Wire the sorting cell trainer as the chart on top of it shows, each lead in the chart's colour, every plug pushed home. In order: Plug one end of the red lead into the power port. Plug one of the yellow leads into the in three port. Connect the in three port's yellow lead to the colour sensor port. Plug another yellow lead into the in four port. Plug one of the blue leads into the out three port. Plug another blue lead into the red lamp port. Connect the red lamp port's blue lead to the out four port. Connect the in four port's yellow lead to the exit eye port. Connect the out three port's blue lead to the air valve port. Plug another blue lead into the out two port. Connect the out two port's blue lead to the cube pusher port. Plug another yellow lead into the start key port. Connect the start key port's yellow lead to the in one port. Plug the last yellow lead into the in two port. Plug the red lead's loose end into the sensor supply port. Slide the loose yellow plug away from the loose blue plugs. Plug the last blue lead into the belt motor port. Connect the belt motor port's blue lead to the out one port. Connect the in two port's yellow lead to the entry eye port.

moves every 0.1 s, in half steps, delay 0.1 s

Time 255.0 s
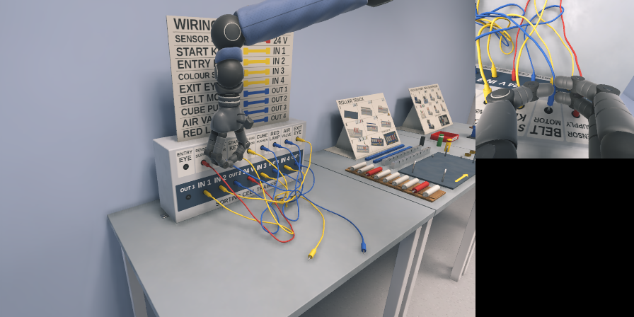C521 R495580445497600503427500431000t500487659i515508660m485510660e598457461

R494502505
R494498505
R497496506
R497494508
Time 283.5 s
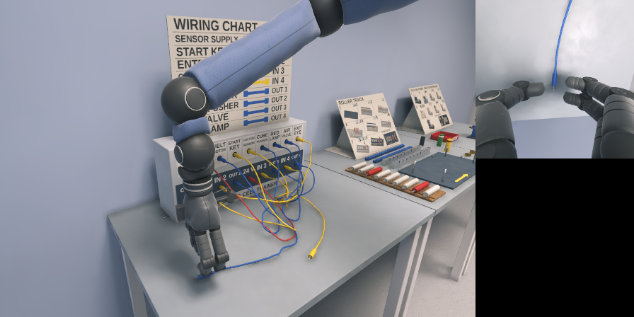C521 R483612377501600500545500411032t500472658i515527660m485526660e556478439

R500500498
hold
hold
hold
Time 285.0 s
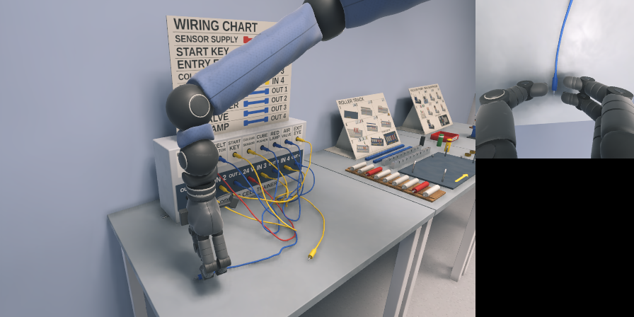C521 R485617379501600500544500410021t500479658i515522660m485521660e559481440

R512528501t500502500e506516499
R504520500t500499500i500499500m500499500e504516498
R502518498t500502499i500498499m500498499e504516498
R500512498t500500499i500499500m500499500e500512496
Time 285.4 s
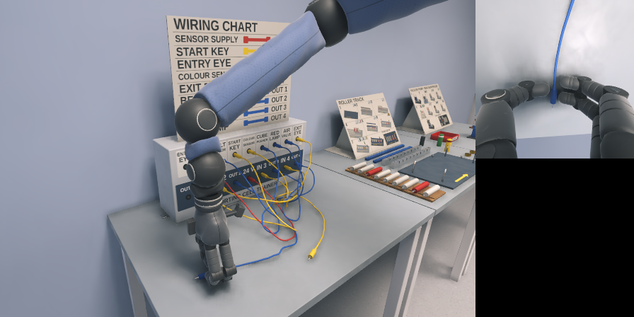C521 R487623379501600500544500410016t500480659i515518660m485518660e559484440

R500508498t500502499i500497499m500497499e500508498
R500502498t500499501i500500501m500501501
Rt500501501
Rt500503501i500497501m500497501
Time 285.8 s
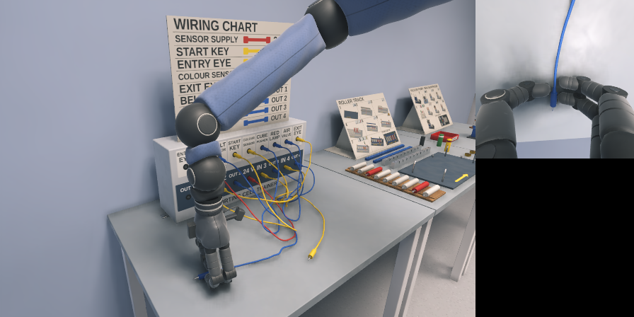C521 R487624379500600500544500410013t500481658i515516659m485516659e559484439

Rt500504501i500496501m500496501
Rt500504501
Rt500504500i500495500m500496500
Rt500504500i500495500m500496500
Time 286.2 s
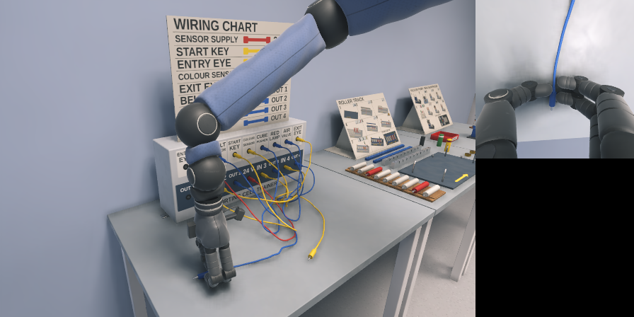C521 R487624379500600500544500410005t500485658i515512660m485512660e559484439

Rt500498500i500495500m500501500
Ri500495500
Ri500495500
Ri500495501
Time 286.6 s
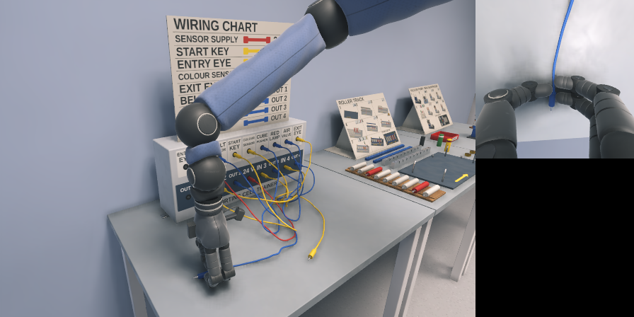C521 R487624379500600500544500410003t500484658i515507660m485512659e559484439

Rt500500501i500499501
Rt500503500i500500499m500499500
Rt500506498i500499498m500497499
Rt500507497i500497498m500495498
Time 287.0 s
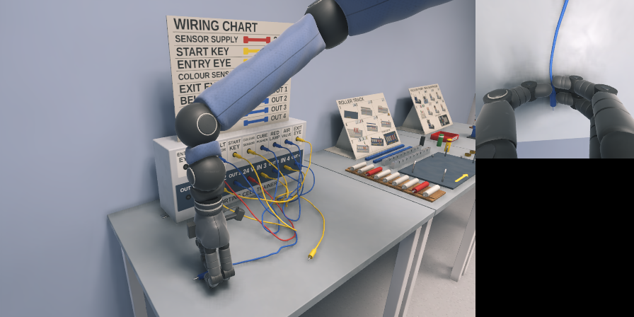C521 R487624379500600500544500410002t500485658i515506659m485513659e559484439

hold
R502502498
hold
hold
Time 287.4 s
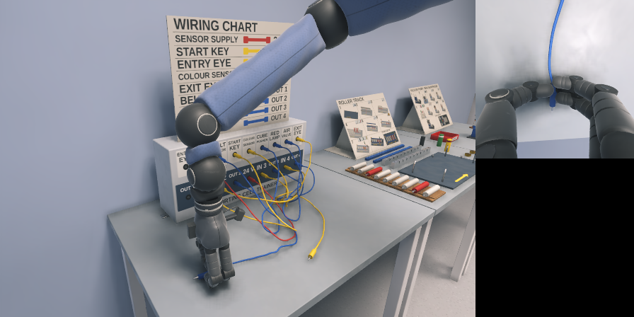C521 R487624379500600500544500410000t500487657i515505659m485512659e559484439

hold
R502496498t500507496i500494497m500493497
R502490498t500509495i500493496m500492497
R498478500500504500500
R496466502500510502500t500508496i500494497
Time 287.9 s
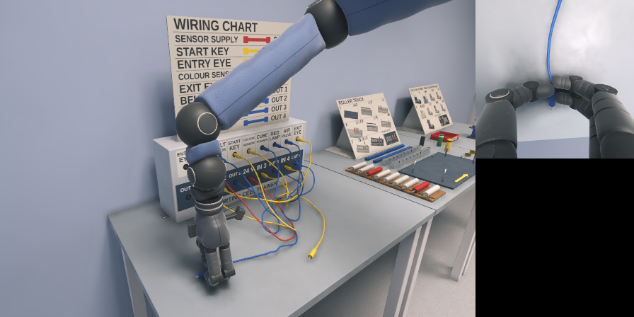C521 R487622379500600500543500410000t500487657i515505659m485511659e560483440

R491454507500520502500t500504498i500496498m500496498
R483446514500532500500t500502500i500498500m500498500
R474444520500544500500
R466446527500554502500e505482508
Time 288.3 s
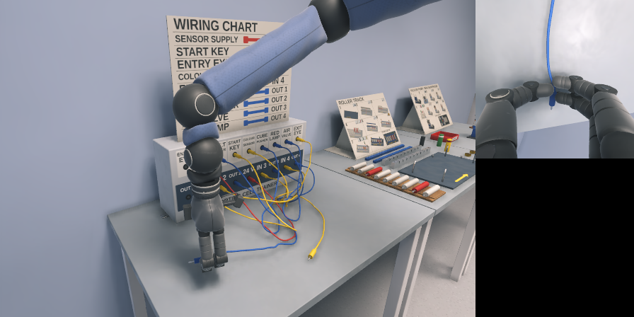C521 R483612383499600500522500402000t500487658i515505660m485512660e562480442

R463454534500558502500e500484504
R457458538500560502500
R453468540500560502500
R450472545502562502500
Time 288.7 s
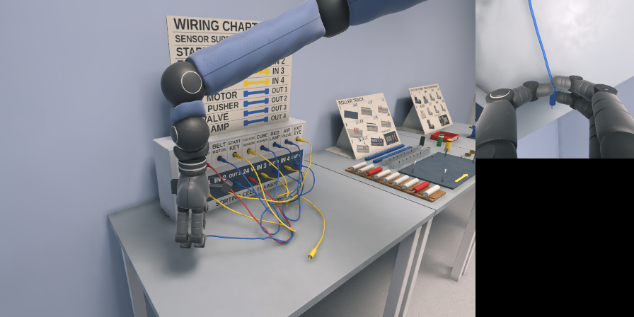C521 R475604391498600500479499402000t500487659i515505660m485512660e562477443

R450476549502560502500
R452476551502560504500
R459478552502558504500
R467480551502554502500
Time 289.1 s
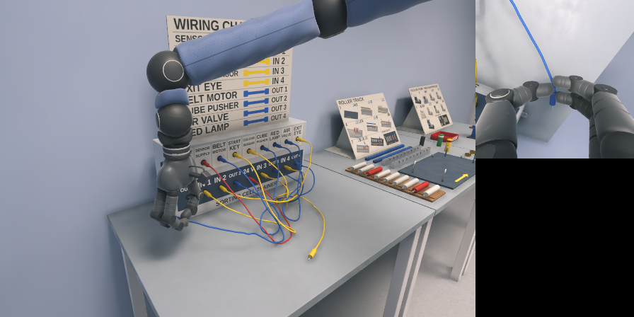C521 R465600402497600502439499421000t500487659i515505660m485512660e561478442

R485484552504546502500e500498500
R505490552504534502500e513498509
R529496552502520502500e534498521
R545502548500510502500
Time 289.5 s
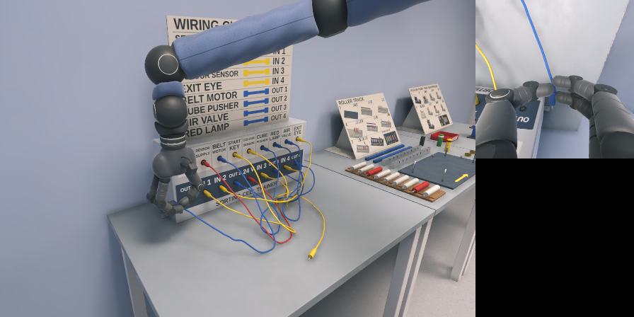C521 R465598413497600504421500439000t500487659i515505660m485512660e564477444

R548510546
R544518540
R531524529
R516524521
